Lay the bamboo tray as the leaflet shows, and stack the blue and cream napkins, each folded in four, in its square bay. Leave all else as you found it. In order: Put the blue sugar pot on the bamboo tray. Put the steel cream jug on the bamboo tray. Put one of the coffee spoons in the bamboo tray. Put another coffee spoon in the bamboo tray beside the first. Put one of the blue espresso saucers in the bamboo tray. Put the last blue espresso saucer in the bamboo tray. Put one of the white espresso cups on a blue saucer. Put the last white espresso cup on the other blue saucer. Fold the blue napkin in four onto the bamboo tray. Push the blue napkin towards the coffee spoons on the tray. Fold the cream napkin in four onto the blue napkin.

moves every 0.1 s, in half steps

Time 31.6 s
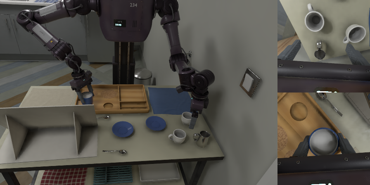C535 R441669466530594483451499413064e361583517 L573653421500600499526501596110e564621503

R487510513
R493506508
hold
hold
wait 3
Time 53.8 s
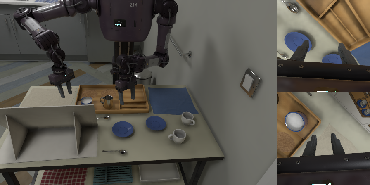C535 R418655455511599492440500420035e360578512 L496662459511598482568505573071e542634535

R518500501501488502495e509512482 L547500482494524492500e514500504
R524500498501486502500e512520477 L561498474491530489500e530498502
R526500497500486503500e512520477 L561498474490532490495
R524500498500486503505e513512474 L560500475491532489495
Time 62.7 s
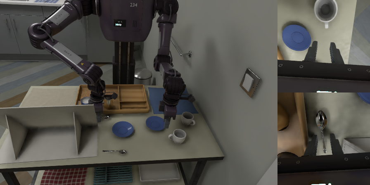C535 R458686447500600500521500402030e396582467 L542658416500600501496501400030e542625504

R501502502
R501502502
R501498502
hold
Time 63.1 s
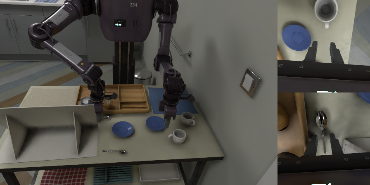C535 R458686447500600500521500402030e396582467 L542658416500600501496501400030e542625504

hold
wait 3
R500498503500500500494
hold
R501500502
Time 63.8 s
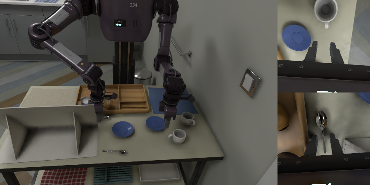C535 R458686447500600500521500402030e396582467 L542658416500600501496501400030e542625504

hold
hold
R500498503500500500494
hold
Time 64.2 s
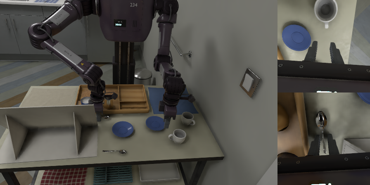C535 R458686447500600500521500402018e396582467 L542658416500600501496501400030e542625504

R501498502500500500494
hold
R501500502500500500496
hold
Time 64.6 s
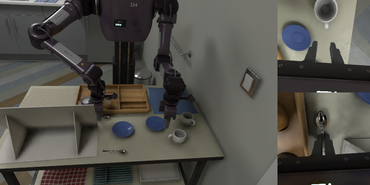C535 R458686447500600500521500402006e396582467 L542658416500600501496501400030e542625504

R500498503500500500497
hold
hold
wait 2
R501494502500500500504
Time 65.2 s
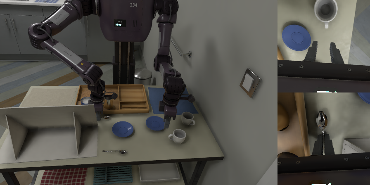C535 R458686447500600500521500402004e396582467 L542658416500600501496501400030e542625504

R500488503
R498480501
R500474500
R501464502
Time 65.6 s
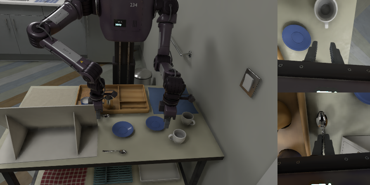C535 R458682447500600500521500402005e395580467 L542658416500600501496501400030e542625504

R500454503
R501448502500498500500
R504448502500496500500
R507456502500490500500
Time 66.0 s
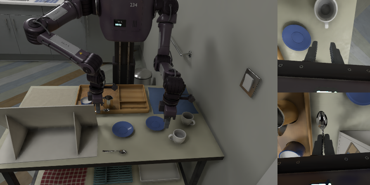C535 R459673447500600500522500403005e393576466 L542658416500600501496501400030e542625504

R511470504500484500500e510470487
R517484502500476500500e521468481
R521492504500470500500e525480483
R524498504500468500500
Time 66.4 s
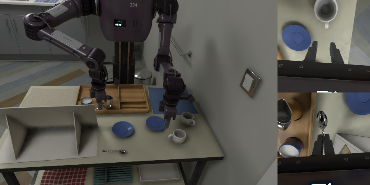C535 R461667447500600500537500407005e396570463 L542658416500600501496501400030e542625504

R522498505500468500500
R521498504500466500500
R521498504500466500500
R522498505500466500500
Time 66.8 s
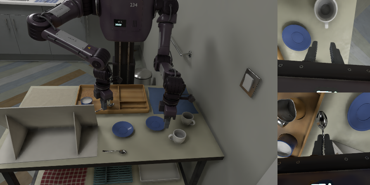C535 R467667448500600501562500422005e401570461 L542658416500600501496501400030e542625504

R522498505500466500500
R521498504499466498500
R523496502499466498500
R523496502500466500500
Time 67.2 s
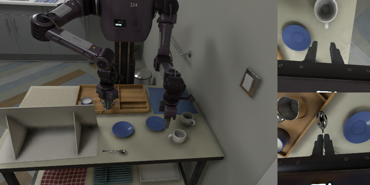C535 R472667448501600500581500441005e405569459 L542658416500600501496501400030e542625504

R522498505500466500500
R522498505500464500500
R521496504500464500500
R521496504500466500500
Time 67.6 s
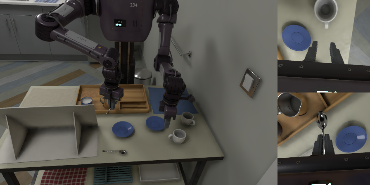C535 R476667448500600501594500465005e410568457 L542658416500600501496501400030e542625504

R522498505500466500500
R522498505500466500500e525490493
R524496504499466498500e528490493
R523496502499466498500e523490494
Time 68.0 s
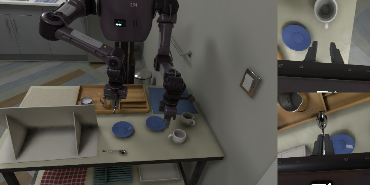C535 R482666449500600501600500491005e416566456 L542658416500600501496501400030e542625504

R519498505500466500500
R521498506500466500500
R519498508500466500500
R517500512500466500500
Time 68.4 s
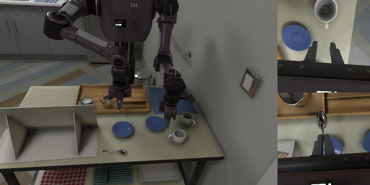C535 R486666450500600501598500518005e421565455 L542658416500600501496501400030e542625504

R517502515500466500500
R517504517500464500500
R517502517500464500500
R517502517500466500500e517504499
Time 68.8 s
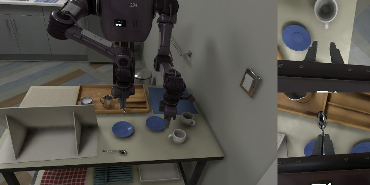C535 R490667452500600501591500541005e425564454 L542658416500600501496501400030e542625504

R517502517500466500500e513506500
R517504517500466500500e520502499
R517504517500466500500
R518504519500466500500
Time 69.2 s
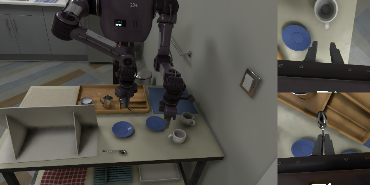C535 R494668456499600501577500564005e430565454 L542658416500600501496501400030e542625504

R517504517500466497500
R517504517502466499500
R515502516500466500500
R515502516500466500500
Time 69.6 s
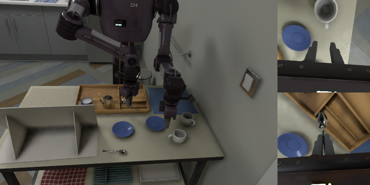C535 R498669459500600501554499584005e435564454 L543658416500600501496501400030e542625504

R515502516500466500500
R517502517500466500500
R515502516499466498500
R515502516499468498500
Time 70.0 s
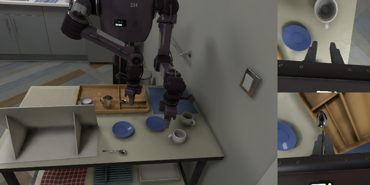C535 R502670463499600501530499595005e439563454 L543658416500600501496501400030e542625504

R513502516500470500500
R513502516500470500500
R513502516500472500500
R511502514500474500500
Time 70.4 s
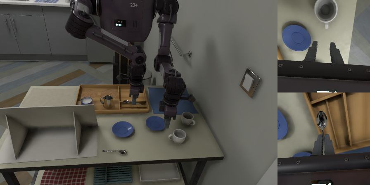C535 R505671466499600501507499600005e444562455 L543658416500600501496501400030e542625504

R510502512500476500500
R509502511500480500500
R508506509500484500500
R503516507500488500500
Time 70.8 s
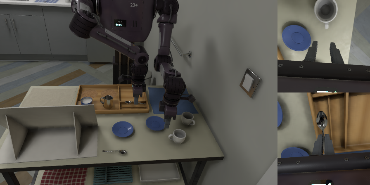C535 R508672468499600501491499600005e448562456 L543658416500600501496501400030e542625504

R499524506500494500500
R498526501
R498522501
R498516501
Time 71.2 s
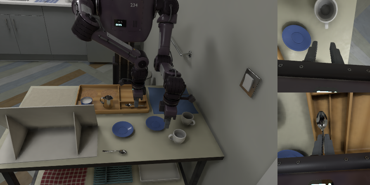C535 R508678468499600501488499599005e449565456 L543658416500600501496501400030e542625504

R497510503
hold
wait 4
R497498503
hold
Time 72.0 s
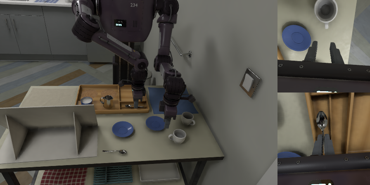C535 R508679468499600501489499599005e449566457 L543658416500600501496501400030e542625504

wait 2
R498500501
R498504501
R498508504
R498508504
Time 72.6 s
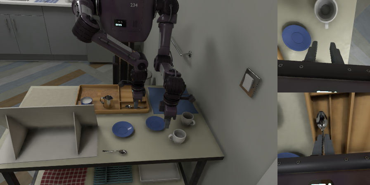C535 R508680468499600501489499599005e450567457 L543658416500600501496501400030e542625504

R497508503
R497510503
R498510501
R498508501
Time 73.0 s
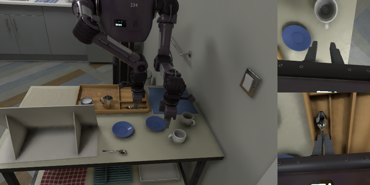C535 R507682468499600501488499599005e450568457 L543658416500600501496501400030e542625504

R500508503
R500506503
R498504504
R497502503
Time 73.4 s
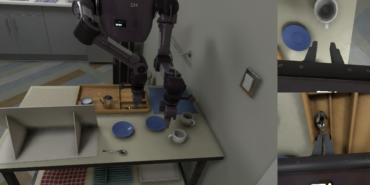C535 R508684469499600501489499599005e450570457 L543658416500600501496501400030e542625504

R498502501
R498502501
R498504501e493512501
R498498501e500500500
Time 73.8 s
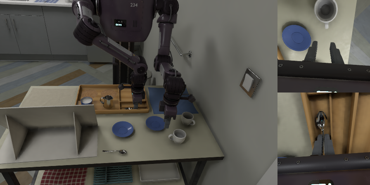C535 R508685468499600501488499599005e450571457 L543658416500600501496501400030e542625504

hold
hold
hold
hold
hold
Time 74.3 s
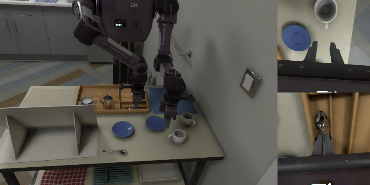C535 R508685468499600501489499599005e450570457 L543658416500600501496501400030e542625504

R498500504500500500515
R497500503500498500507
hold
R498498501
hold
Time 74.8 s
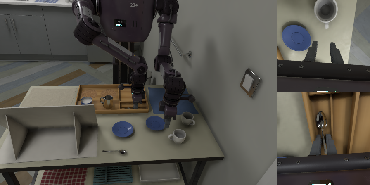C535 R507685469499600501488499599012e450570457 L543658416500600501496501400030e542625504

hold
hold
hold
R500492503
R498480504
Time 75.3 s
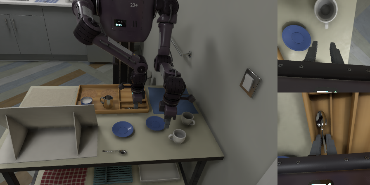C535 R508683469499600501488499599012e451569457 L543658416500600501496501400030e542625504

R497466503
R496456498
R493450488500502500500
R490452478
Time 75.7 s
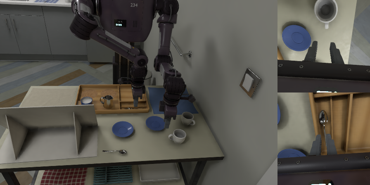C535 R507674467499600501488499599012e448563456 L543658416500600501496501400030e542625504

R482466458500502500500
R477482439500504500518
R473490432500504500500
R472490430500504500500
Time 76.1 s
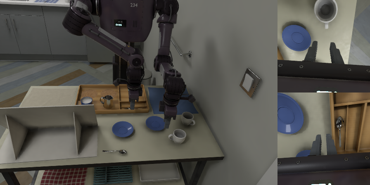C535 R502670453499600501491499600012e442559455 L543658416500600501496501400030e542625504

R473490429500504500500
R473490429500504500500
R473488432499504498500
R472488430499504498500
